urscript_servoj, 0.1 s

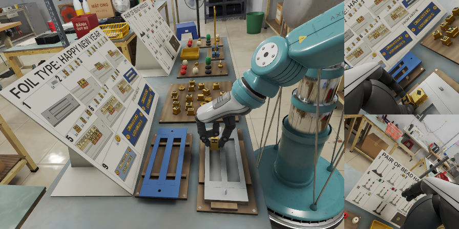R joints 41 8 -35 118 8 -114 38, 464 -89 320, 0 0 -100, 100 0 0, 96, tips 15 -12 123, 21 106 124, 4 106 125. L joints -42 58 -2 108 -1 -29 70, 263 454 34, 2 0 -100, -97 -25 -2, 5, tips 15 -32 124, 16 -61 125, 7 -44 64. Torso joints 426. Base. Camera 170 821 379, 38 -73 -56, -92 -38 -13
servoj([0.7224, 0.1384, -0.6089, 2.0545, 0.1410, -1.9926, 0.6683]) # right
rq_move(0) # right
set_thumb([0.015, -0.012, 0.123]) # right
set_index([0.021, 0.106, 0.124]) # right
set_middle([0.004, 0.106, 0.125]) # right
servoj([-0.7372, 1.0124, -0.0332, 1.8790, -0.0131, -0.5051, 1.2181]) # left
rq_move(241) # left
set_thumb([0.015, -0.032, 0.124]) # left
set_index([0.016, -0.061, 0.125]) # left
set_middle([0.007, -0.044, 0.064]) # left
set_torso([0.426])
set_base([0.000, 0.000, 0.0000])

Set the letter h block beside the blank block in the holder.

servoj([-0.7363, 1.0027, -0.0335, 1.8735, -0.0246, -0.4965, 1.2157]) # left
rq_move(255) # left
set_thumb([0.016, -0.039, 0.123]) # left
set_index([0.016, -0.055, 0.124]) # left
set_base([0.000, 0.000, 0.0001])
